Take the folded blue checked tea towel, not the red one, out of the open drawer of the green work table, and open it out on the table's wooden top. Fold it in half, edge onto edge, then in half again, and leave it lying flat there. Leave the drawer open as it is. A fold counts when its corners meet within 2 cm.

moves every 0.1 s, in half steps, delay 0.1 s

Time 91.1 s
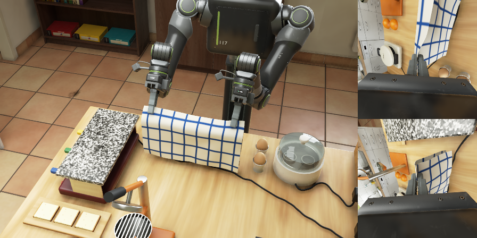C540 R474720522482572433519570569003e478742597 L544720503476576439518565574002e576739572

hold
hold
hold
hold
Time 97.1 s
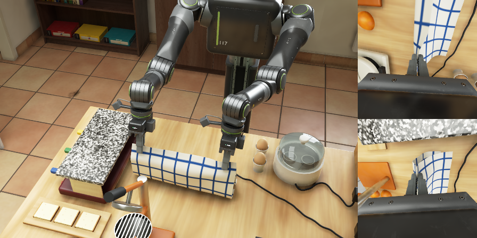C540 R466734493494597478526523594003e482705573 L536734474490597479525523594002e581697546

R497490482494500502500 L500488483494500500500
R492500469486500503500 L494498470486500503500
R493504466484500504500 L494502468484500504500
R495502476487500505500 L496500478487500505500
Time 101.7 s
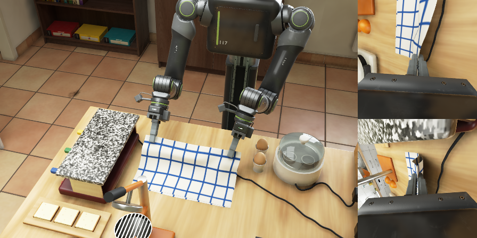C540 R474755522481569430518573566003e493763620 L544755503467584457518550585002e588753581

R511540539496500501500 L512540541519502499500
R511536532 L511536534516504498500
R509530529 L509530529514504499500
R506520521 L507522519511502500500
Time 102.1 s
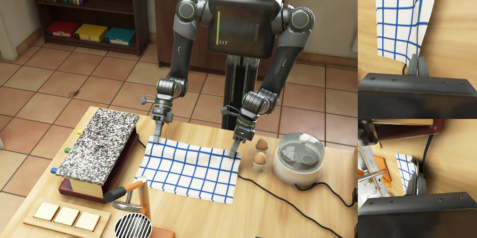C540 R477764529481567428518574565003e498768630 L546764511467589469520539590002e590756584

R505514513 L505514513508500499500
hold
hold
L501498502
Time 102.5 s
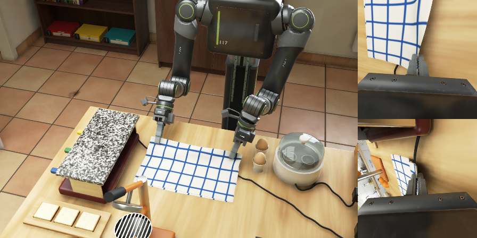C540 R477767532481567428518574565003e499769632 L547767513467591474521534592002e590756584

hold
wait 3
R501498497
hold
hold
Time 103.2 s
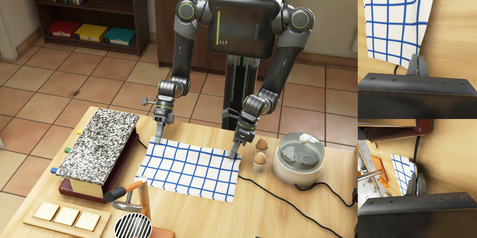C540 R477767531481567428518574565003e499769631 L547767513467591474521534592002e590756584

hold
R500492500504500499500 L499490498
R499484496510500498500 L499482496501500497500
R497472488517500495500 L498472490502500495500
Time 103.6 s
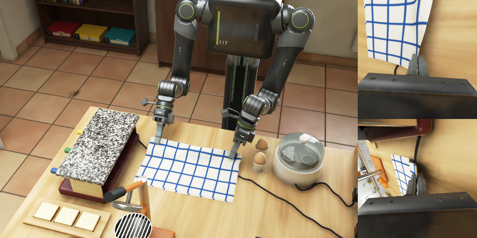C540 R477766531481569430518573566003e497767629 L547765513467591474521534592002e590755583

R496464484525500492500 L497462486504500494500
R494460479529500493500 L494458481506500493500
R494460474531502492500 L493460477508500493500
R492464469531500492500 L493466471510500494500
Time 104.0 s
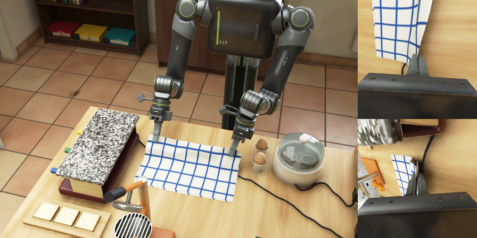C540 R475758526485582445522558579003e488758611 L545758509472593477522530593002e588748573

R492470462529500493500 L492472462513502495500
R491478461529500493500 L490478459513502495500
R490484459527500493500 L490484459511502496500
R489494457525500492500 L489494457512500497500
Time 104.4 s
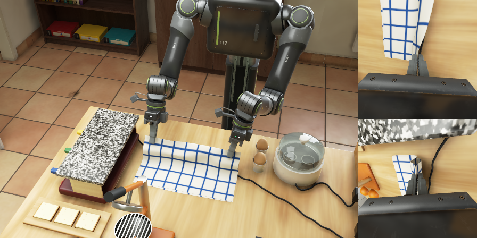C540 R473753517490593465525536590003e483743594 L543753500476596486525520595002e589736560

R489502457523500493500 L489504457512500497500
R490510459519500494500 L491512461510502498500
R490516465516500496500 L492518464506502500500
R493524473514500497500 L495524472503500501500
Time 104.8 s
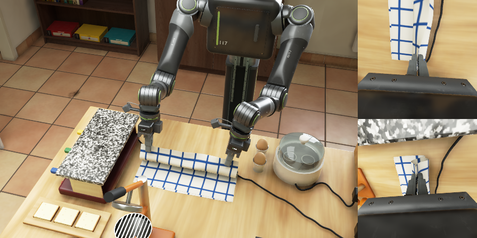C540 R470755508495598482526519595003e482729584 L540754490478598495526511596002e588723552

R496528478510500498500 L496528480503500501500
R498528484508500499500 L498528484
R497526486507500497500 L499526486501500502500
R498520490506500498500 L498520490
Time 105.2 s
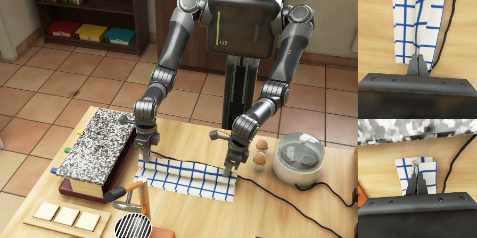C540 R469761502497599490527510596003e484721578 L539761485478597497526509596002e588718550

R500512496504500499500 L500512496
R503504501 L501504502
R501498504
hold
